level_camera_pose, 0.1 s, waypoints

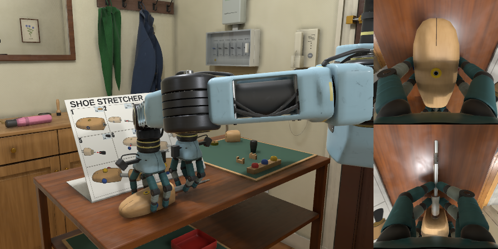R 1 359 870, 0 100 0, 65 0 -76, 1, tips 19 -9 130, 19 9 130, -19 13 131, -19 -15 131. L -97 367 789, 0 100 0, -63 0 77, 72, tips 19 45 131, 19 -44 131, -19 -42 131, -19 43 131. Base. Camera 387, 0 21 98, 100 0 0
R500590468500600500565500424001t500500500i500500500m500500500r500500500 L476592447500600500437500577072t500500500i500500500m500500500r500500500 B500500500

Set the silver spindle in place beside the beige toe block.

R499590467500600500566500424000t500512494i500479488m500479489r500521490 L476592447500600500437500577057t500485499i501525497m501525497r501474496
